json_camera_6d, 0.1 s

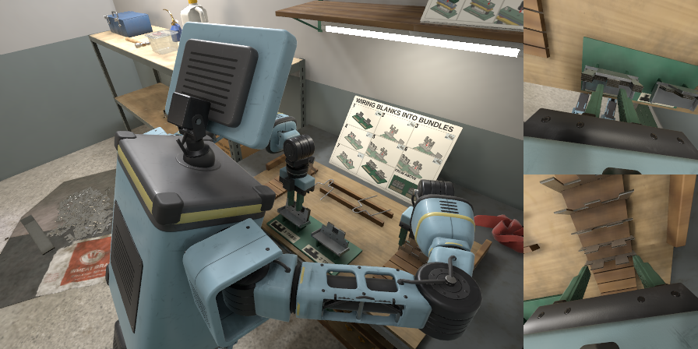R 442 214 878, 9 80 60, 64 41 -65, 77. L 109 98 1014, 0 85 53, 64 40 -65, 26. Base. Camera 800, -10 -80 -60
{"right": {"position": [0.442, 0.214, 0.878], "rotation": [0.760, -0.445, 0.474, 0.643, 0.412, -0.645], "gripper": 0.077}, "left": {"position": [0.109, 0.098, 1.014], "rotation": [0.768, -0.339, 0.543, 0.641, 0.405, -0.653], "gripper": 0.026}, "base": [0.000, 0.000, 0.000]}

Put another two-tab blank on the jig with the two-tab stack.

{"right": {"position": [0.442, 0.214, 0.878], "rotation": [0.760, -0.445, 0.474, 0.644, 0.412, -0.645], "gripper": 0.037}, "left": {"position": [0.109, 0.098, 1.014], "rotation": [0.768, -0.339, 0.543, 0.640, 0.404, -0.653], "gripper": 0.026}, "base": [0.000, 0.000, 0.000]}
